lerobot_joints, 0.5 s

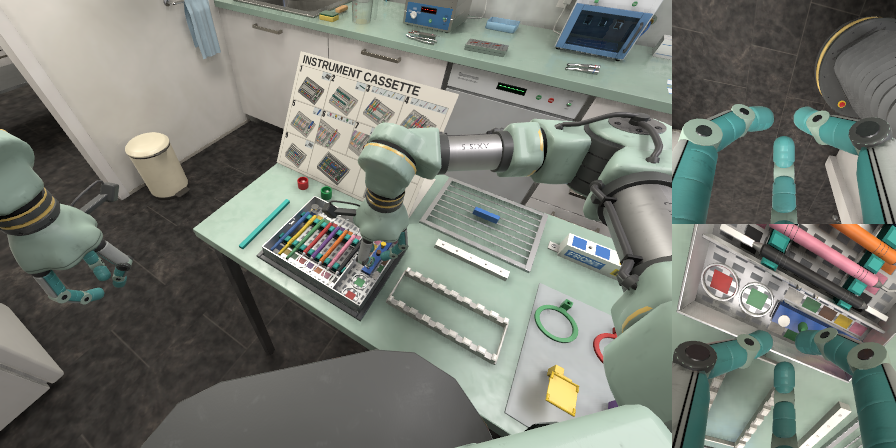R joints 85 39 -94 116 -129 103 -87, 438 -162 67, 1 0 -100, 67 -74 0, 21, tips 0 -19 146, 16 10 147, -16 10 146. L joints 101 60 -99 120 -119 105 -66, 419 291 143, 0 -1 -100, -4 -100 1, 20, tips 0 18 146, 16 -9 147, -15 -9 147. Torso joints 418. Base. Head -11 49. Camera 103 -14 567, 64 -13 -75, -20 -98 0
{"right_j1.pos": 85.0, "right_j2.pos": 39.5, "right_j3.pos": -93.7, "right_j4.pos": 116.0, "right_j5.pos": -129.2, "right_j6.pos": 103.0, "right_j7.pos": -87.2, "right_grip.pos": 15, "right_thumb_x.pos": 0.0, "right_thumb_y.pos": -18.9, "right_thumb_z.pos": 146.3, "right_index_x.pos": 16.2, "right_index_y.pos": 9.6, "right_index_z.pos": 146.6, "right_middle_x.pos": -15.9, "right_middle_y.pos": 9.5, "right_middle_z.pos": 146.3, "left_j1.pos": 100.6, "left_j2.pos": 59.6, "left_j3.pos": -99.2, "left_j4.pos": 120.1, "left_j5.pos": -118.7, "left_j6.pos": 105.1, "left_j7.pos": -65.8, "left_grip.pos": 14, "left_thumb_x.pos": 0.0, "left_thumb_y.pos": 17.8, "left_thumb_z.pos": 146.5, "left_index_x.pos": 15.5, "left_index_y.pos": -9.2, "left_index_z.pos": 146.8, "left_middle_x.pos": -15.3, "left_middle_y.pos": -8.7, "left_middle_z.pos": 146.8, "t1.pos": 418.2, "forward.pos": 0.0, "left.pos": 0.0, "turn_left.pos": 0.0, "pan.pos": -11.4, "tilt.pos": 48.6}

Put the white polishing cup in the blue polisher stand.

{"right_j1.pos": 85.8, "right_j2.pos": 49.8, "right_j3.pos": -90.6, "right_j4.pos": 123.4, "right_j5.pos": -129.2, "right_j6.pos": 107.6, "right_j7.pos": -72.2, "right_grip.pos": 26, "right_thumb_x.pos": 0.0, "right_thumb_y.pos": -26.6, "right_thumb_z.pos": 146.3, "right_index_x.pos": 22.2, "right_index_y.pos": 12.6, "right_index_z.pos": 146.6, "right_middle_x.pos": -23.2, "right_middle_y.pos": 13.2, "right_middle_z.pos": 146.2, "left_j1.pos": 100.6, "left_j2.pos": 59.6, "left_j3.pos": -99.2, "left_j4.pos": 120.0, "left_j5.pos": -118.7, "left_j6.pos": 105.1, "left_j7.pos": -65.8, "left_grip.pos": 14, "left_thumb_x.pos": 0.0, "left_thumb_y.pos": 18.7, "left_thumb_z.pos": 147.0, "left_index_x.pos": 14.9, "left_index_y.pos": -8.9, "left_index_z.pos": 146.4, "left_middle_x.pos": -15.4, "left_middle_y.pos": -8.7, "left_middle_z.pos": 146.8, "t1.pos": 418.2, "forward.pos": 0.0, "left.pos": 0.0, "turn_left.pos": 0.0, "pan.pos": -11.4, "tilt.pos": 48.6}
